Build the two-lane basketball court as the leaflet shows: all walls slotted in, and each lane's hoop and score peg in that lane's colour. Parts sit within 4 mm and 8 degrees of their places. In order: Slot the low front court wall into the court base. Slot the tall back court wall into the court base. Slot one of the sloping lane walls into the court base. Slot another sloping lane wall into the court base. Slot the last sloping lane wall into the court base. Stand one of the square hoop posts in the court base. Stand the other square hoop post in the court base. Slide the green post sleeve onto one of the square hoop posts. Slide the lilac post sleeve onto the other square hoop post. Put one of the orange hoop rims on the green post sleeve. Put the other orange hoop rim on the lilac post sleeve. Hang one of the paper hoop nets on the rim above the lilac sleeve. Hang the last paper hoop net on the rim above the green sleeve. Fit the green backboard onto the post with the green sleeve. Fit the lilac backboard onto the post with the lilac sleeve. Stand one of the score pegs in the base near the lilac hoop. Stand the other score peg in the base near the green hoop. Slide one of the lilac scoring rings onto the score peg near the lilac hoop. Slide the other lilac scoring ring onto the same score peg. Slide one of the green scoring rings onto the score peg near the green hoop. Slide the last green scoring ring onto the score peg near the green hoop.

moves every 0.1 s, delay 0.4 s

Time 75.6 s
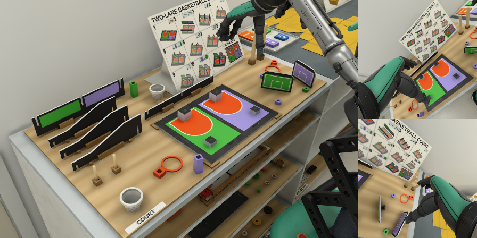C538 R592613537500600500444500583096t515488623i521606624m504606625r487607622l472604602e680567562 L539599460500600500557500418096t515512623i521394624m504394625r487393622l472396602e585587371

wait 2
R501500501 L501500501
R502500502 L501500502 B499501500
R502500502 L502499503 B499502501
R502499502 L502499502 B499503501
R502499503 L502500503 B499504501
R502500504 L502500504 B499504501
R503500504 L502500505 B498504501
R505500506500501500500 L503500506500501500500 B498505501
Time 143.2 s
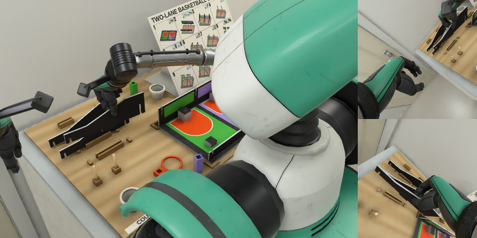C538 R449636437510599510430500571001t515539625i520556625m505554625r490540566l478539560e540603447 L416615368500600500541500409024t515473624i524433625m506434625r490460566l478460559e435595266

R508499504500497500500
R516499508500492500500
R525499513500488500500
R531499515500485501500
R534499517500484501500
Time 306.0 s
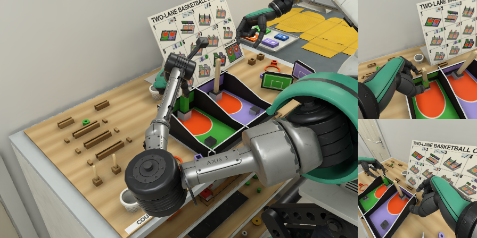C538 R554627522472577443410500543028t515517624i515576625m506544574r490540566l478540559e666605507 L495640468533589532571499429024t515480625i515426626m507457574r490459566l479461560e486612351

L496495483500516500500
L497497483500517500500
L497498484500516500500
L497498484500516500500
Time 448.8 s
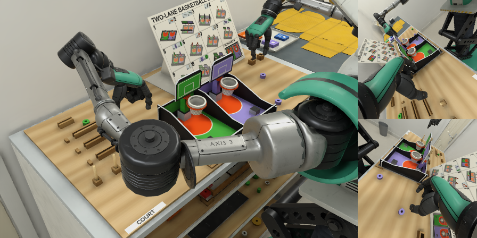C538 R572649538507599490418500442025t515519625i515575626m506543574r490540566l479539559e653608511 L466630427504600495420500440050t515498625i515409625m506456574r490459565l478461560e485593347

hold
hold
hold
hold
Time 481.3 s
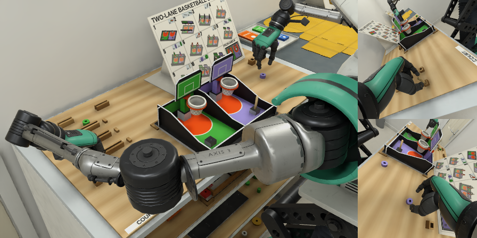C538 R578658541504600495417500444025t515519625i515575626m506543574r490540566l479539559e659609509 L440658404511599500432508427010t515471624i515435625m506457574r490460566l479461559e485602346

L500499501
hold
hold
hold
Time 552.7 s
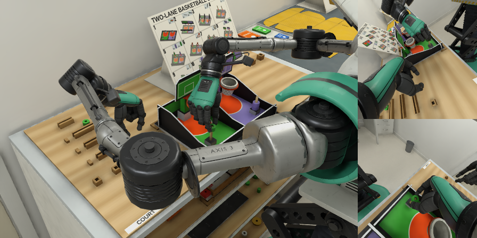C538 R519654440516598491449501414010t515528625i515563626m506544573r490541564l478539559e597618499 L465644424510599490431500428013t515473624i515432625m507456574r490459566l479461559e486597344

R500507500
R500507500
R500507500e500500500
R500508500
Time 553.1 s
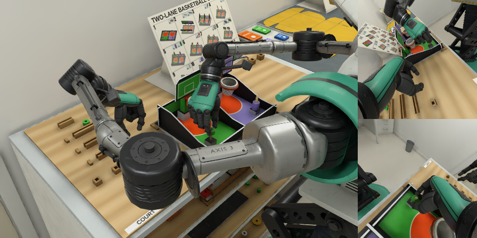C538 R519657440516598491449501414010t515528625i515563626m506544573r490541564l478539559e597619498 L465644424510599490431500428013t515473624i515432625m507456574r490459566l479461559e486597344

R500507500
R500505500
R500504500
R501503499
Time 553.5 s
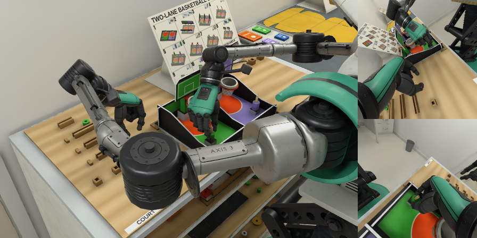C538 R519660440516598491449501414010t515528625i515563626m506544573r490541564l478539559e598620498 L465644424510599490431500428013t515473624i515432625m507456574r490459566l479461559e486597344

R501502499
R500501500
hold
hold
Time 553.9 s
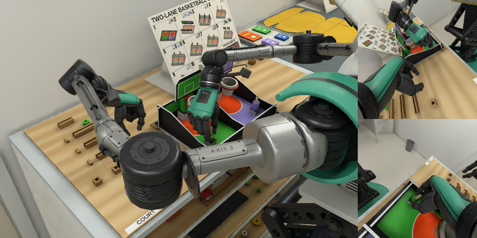C538 R519662440516598491449501414010t515528625i515563626m506544573r490541564l478539559e598621498 L465644424510599490431500428013t515473624i515432625m507456574r490459566l479461559e486597344

hold
hold
hold
Rt500501500i500499500
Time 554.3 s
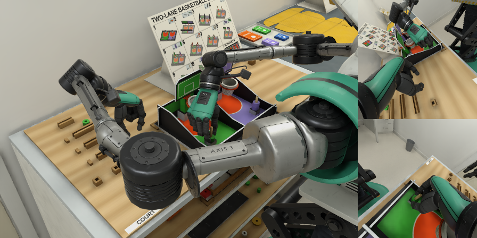C538 R519663440516598491449501414010t515528625i515563626m506544573r490541564l478539559e598621498 L465644424510599490431500428013t515473624i515432625m507456574r490459566l479461559e486597344

Rt500501500i500500501
Rt500499500i500501500
Rt500498500i500502500
Rt500497500i500503499
Rt500497500
R501500500t500495499i499507499r500500501
Rt500498499i499505499m500500501
hold
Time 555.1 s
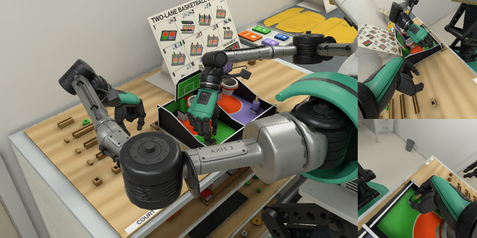C538 R519663440516598491449501414013t515526625i515564627m506544573r490541564l478539559e598621498 L465644424510599490431500428013t515473624i515432625m507456574r490459566l479461559e486597344

Rt500501500i500501500r500499501
hold
R500499500t500501500l500500501
hold
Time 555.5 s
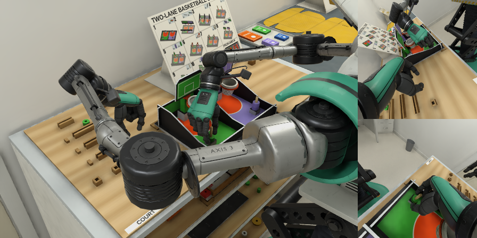C538 R519663440516598491449501414019t515523624i515570625m506544574r490540566l478539559e598621498 L465644424510599490431500428013t515473624i515432625m507456574r490459566l479461559e486597344

hold
Ri500499500
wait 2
R500498500 L498500501500497500500t500507500i500494500
R500495500 L495500503500492500500
R500493500 L493500505500488499500
R500492499 L491500506500486499500
R500491500 L491501506500485499500
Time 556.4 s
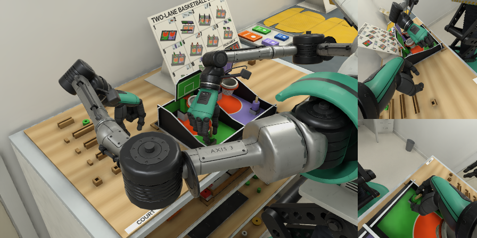C538 R519663440516598491449501414018t515524624i515570625m506544574r490540566l478539560e598621498 L465644424510599490432500427015t515474624i515431625m507456574r490459566l479461559e486597344

R500491500 L491501506500484500500
R500491500 L491501506500484500500
R501491500 L491501506501484500500
R501491500 L490501506501484500500
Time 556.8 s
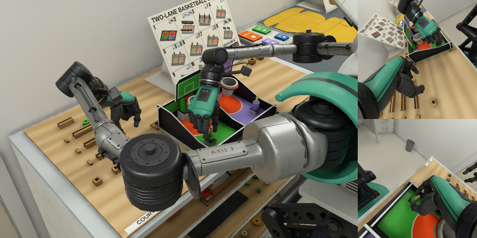C538 R519659440516598491449501414018t515524624i515570625m506544574r490540566l478539560e598620498 L461644427513599493450500413023t515480624i515427625m507456574r490459566l479461559e486597343

R500491500 L490500506500484499500e501496496
R500491500 L491500507500484499500
R500491499 L491500507500484500500
R500490499 L491500506500485500500
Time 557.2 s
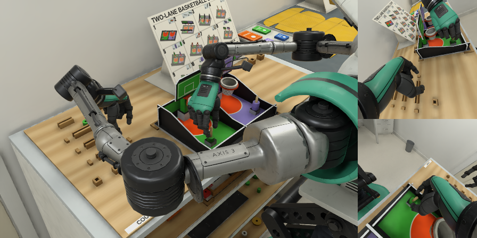C538 R519656440516598491449501414018t515524624i515570625m506544574r490540566l478539560e597619499 L457645430515599496469501405023t515480624i515427625m507456574r490459566l479461559e487598341

R500491499 L491500506501485500500
R500491500e499493501 L491501506501484500500
R501491501e499493502 L490501506500484500500
R501491501e500495502 L490500506500484500500
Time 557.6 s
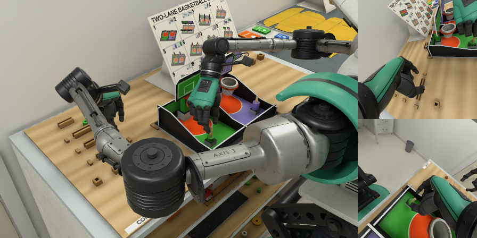C538 R519652440516598491449501414018t515524624i515570625m506544574r490540566l478539560e597617499 L453645433517599499492501400023t515480624i515427625m507456574r490459566l479461559e487596340

R503491502e501497502 L491501506500484500500
R507491505e507497505 L491500506500484500500
R512493508500502500500e513498508 L491501506500485500500
R515495510e517499510 L491501507500485500500
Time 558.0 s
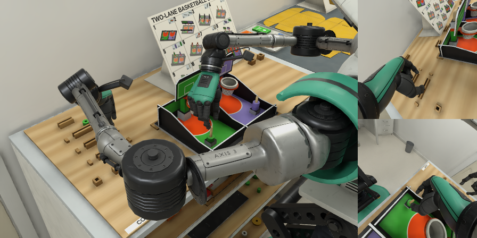C538 R519648440516598491449501414018t515524624i515570625m506544574r490540566l478539560e596615500 L449645436517598504516501401023t515480624i515427625m507456574r490459566l479461559e487596339

R516496512500502500500 L492500507500484499500
R516496512500502500500 L492501506500484499500
R516496512500502500500 L492501506501484500500
R516496511500502500500 L492501507501484500500
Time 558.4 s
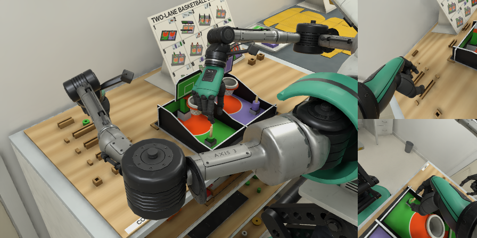C538 R524645444516598491447501415018t515524624i515570625m506544574r490540566l478539560e601614503 L444646439516598508541501409023t515480624i515427625m507456574r490459566l479461559e487596339

R517496511500503500500 L492501507500484500500
R517497512 L492501507500485500500
R516498512500502500500 L492502507500485500500
R515497512500502501500 L492502508501484500500
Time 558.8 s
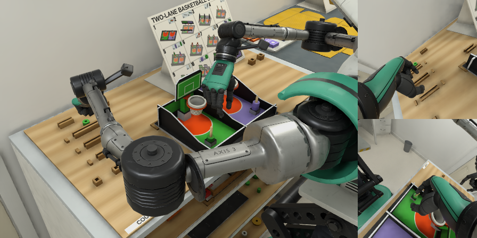C538 R530643449515598491445500417018t515524624i515570625m506544574r490540566l478539560e609614507 L441646441515598512559501420023t515480624i515427625m507456574r490459566l479461559e487595341

R515497513500503501500 L492502508501484500500
R516498513 L493502507500484500500e497496511
R516498513501502500500 L493502508500484500500
R516499514501502500500e521495504 L493502508501484500500
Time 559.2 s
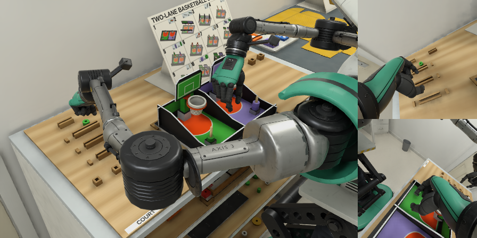C538 R537642454513599490442500419018t515524624i515570625m506544574r490540566l478539560e618614509 L437647445513598516576501435023t515480624i515427625m507456574r490459566l479461559e486595344

R516499514500503500500 L494503508501484500500
R516499514500503500500 L494503508500484500500
R516499514501502500500 L494504508500484500500
R516499514501502500500 L493503509501484501500
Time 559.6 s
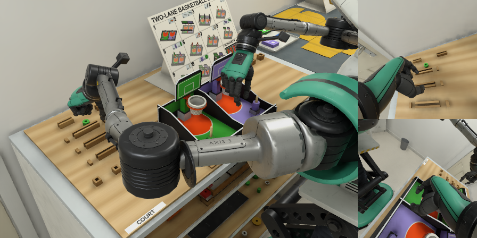C538 R544641460512599490439500421018t515524624i515570625m506544574r490540566l478539560e627613511 L433648448508598520591501458023t515480624i515427625m507456574r490459566l479461559e484594349

R516499513500502500500 L493503509501484501500
R516499513500502500500 L493503509501484500500
R516499514501503500500 L494503509501485500500
R516499515501503500500 L494503508500485500500
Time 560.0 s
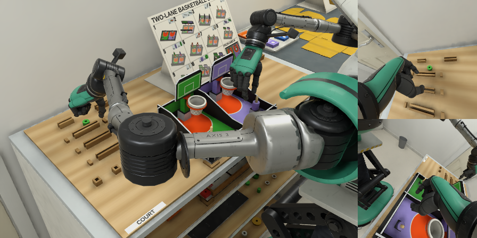C538 R550641466511599491436500423018t515524624i515570625m506544574r490540566l478539560e637612512 L430650452504598522597501478023t515480624i515427625m507456574r490459566l479461559e483594356

R516499514500502500500 L494503508500484500500
R516499513500502501500 L494503509501484500500
R516499514501503501500 L494504509501484500500e502499525
R516499514 L493503508500484500500
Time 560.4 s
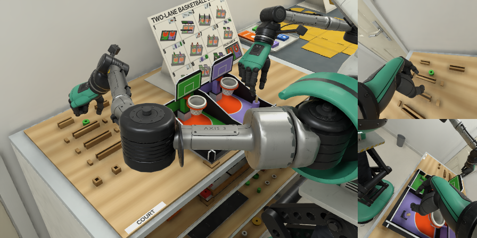C538 R557641472510599491433500426018t515524624i515570625m506544574r490540566l478539560e646610512 L427651455499597523600501501023t515480624i515427625m507456574r490459566l479461559e483595364

R517499514500502500500 L493502509500484500500
R516499514500503500500 L494503509501484500500
R516499514501503500500 L494503509501485501500
R516500514501502500500 L493504508500485501500
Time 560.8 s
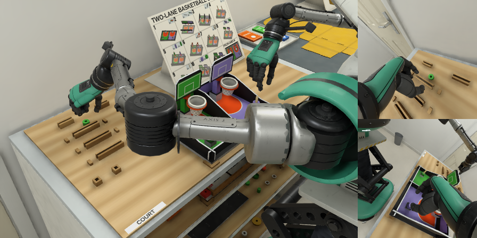C538 R565641479509599491430500428018t515524624i515570625m506544574r490540566l478539560e656608510 L424653460493597523596500527023t515480624i515427625m507456574r490459566l479461559e484596375

R516499513500502500500 L494506508500485500500
R516499514500503500500 L495509507501487500500
R516499514 L496510506501489500500
R516499514501502500500 L497512504500491500500
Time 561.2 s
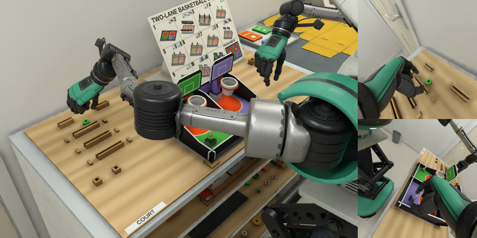C538 R571640484508599492428500431018t515524624i515570625m506544574r490540566l478539560e665605507 L421654463488597522589500546023t515480624i515427625m507456574r490459566l479461559e487598387

R515499513501503501500 L498511503500493501500
R512499511 L499510501500496501500
R508498507500501500500 L500506501500497500500
R504499504 L500503501
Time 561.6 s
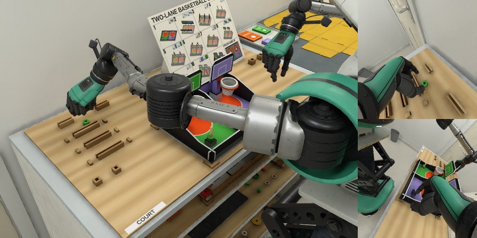C538 R578640491507599492425500434018t515524624i515570625m506544574r490540566l478539560e672602504 L419659466485597520579499561023t515480624i515427625m507456574r490459566l479461559e492601399

L500501500
R500500500
hold
hold
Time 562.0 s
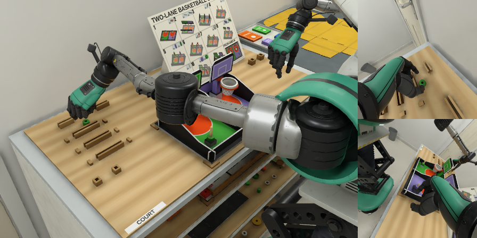C538 R581640494506600492424500435018t515524624i515570625m506544574r490540566l478539560e676599502 L419662466484597520576499564023t515480624i515427625m507456574r490459566l479461559e495603404

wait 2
L500502500
L500505500
L501508501
L502510501500500501500
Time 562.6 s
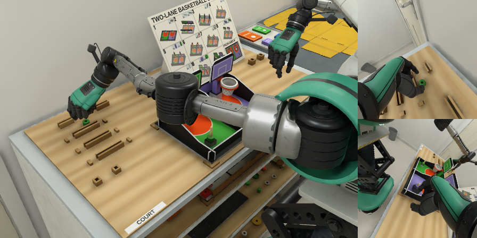C538 R581640494507599492424500435018t515524624i515570625m506544574r490540566l478539560e676599502 L419662466484597520577499564023t515480624i515427625m507456574r490459566l479461559e495603403

L502509501
L501507500
L501506500
L500505499
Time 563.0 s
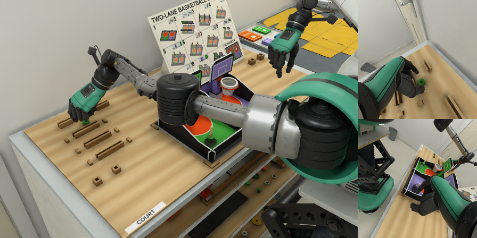C538 R581640494507599492424500435018t515524624i515570625m506544574r490540566l478539560e676599502 L419666466483597520576500564023t515480624i515427625m507456574r490459566l479461559e496605404

L500504500
L500502500
L501501500
hold
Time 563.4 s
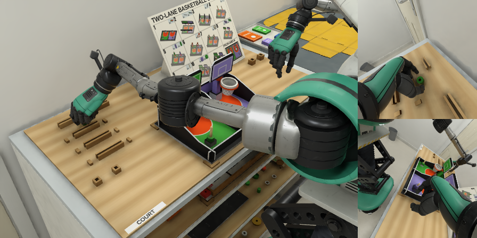C538 R581640494507599492424500435018t515524624i515570625m506544574r490540566l478539560e676599502 L419668466483597520576500565023t515480624i515427625m507456574r490459566l479461559e496606405

hold
hold
hold
hold
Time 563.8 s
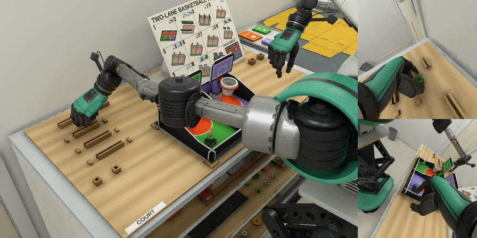C538 R581640494507599492424500435018t515524624i515570625m506544574r490540566l478539560e676599502 L419669466483597520576500565023t515480624i515427625m507456574r490459566l479461559e496607405

hold
hold
L500500500
hold
hold
L500500500
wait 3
Lt500495501i500505500
Lt500490501
Lt500495500i500505500
Lt500495500i500505500
Lt500499500i500503500
Lt500495499i500504499m500500499
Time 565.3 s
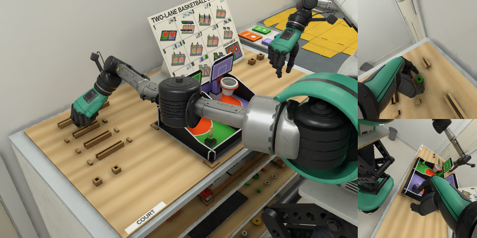C538 R581640494507599492424500435018t515524624i515570625m506544574r490540566l478539560e676599502 L419669466483597520576500564017t515476625i515430625m507456574r490459566l479461559e497607405

Lt500498500i500502500m500500501
Lt500497499i500504499m500501500
Lt501494498i501507498m500500497r500500497l501499498
Lm500500497
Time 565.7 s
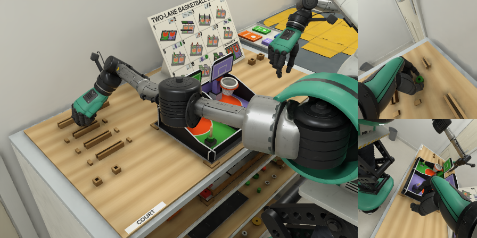C538 R581640494507599492424500435018t515524624i515570625m506544574r490540566l478539560e676599502 L419669466483597520576500564011t515472625i515434625m507456574r490459566l479461559e497607405

Li501506499m500500497r500500497l501500497
Lt500494499m500500497r500500497l500500498
Lm500500497l500500498
Lm500500497r500500497l500500498
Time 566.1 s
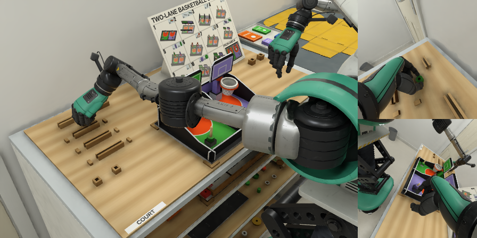C538 R581640494507599492424500435018t515524624i515570625m506544574r490540566l478539560e676599502 L419669466483597520576500564008t515469624i515437625m507456572r490459564l479461558e497607405

hold
Lt500495499i500505499m500500497r500499498l500499498
Lt500496499i500504499l500499499
L500499500t500497499i500503499m499500500r500499500l500499500
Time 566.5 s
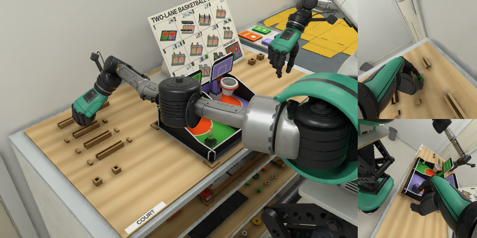C538 R581640494507599492424500435018t515524624i515570625m506544574r490540566l478539560e676599502 L419669466483597520576500564008t515469624i516437625m507456568r490459560l479461554e497607405

Lt500498499i500502499m500500502r500500501l500500501
L500497500t500499500i500501500m500500503r500500502l500500502
L500496500t500497499i500503499m500500503r500500502
L500495500t500494499i501506499m500500501r500500501
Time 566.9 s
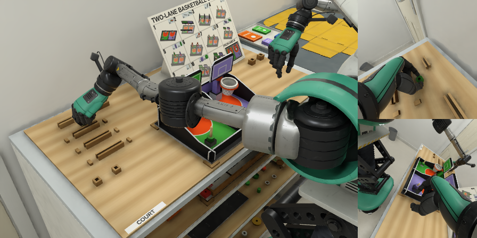C538 R581640494507599492424500435018t515524624i515570625m506544574r490540566l478539560e676599502 L419669466483597520576500564008t515470624i515436625m506456566r490458559l478460553e497607405

L500495500m500500499r500500499l501500499
L500492499m500500497r500500498
L501490499r500499498l500500498
L501488499t500496499i500504499
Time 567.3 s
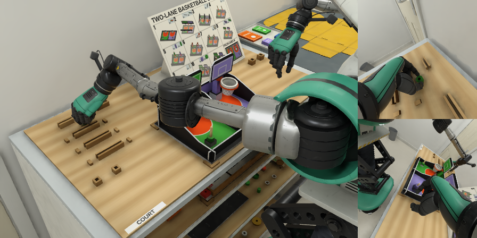C538 R581640494507599492424500435018t515524624i515570625m506544574r490540566l478539560e676599502 L419667466483597520576500564008t515469624i515436625m507456569r490459561l478460555e496606405

L501487500t500498499i500503499m500500501l500500501
L500489499i500502499m500500502r500501502
L500492499t500499500m500500503l501500502
L500495500t500497500m500500503r500501503l501501502
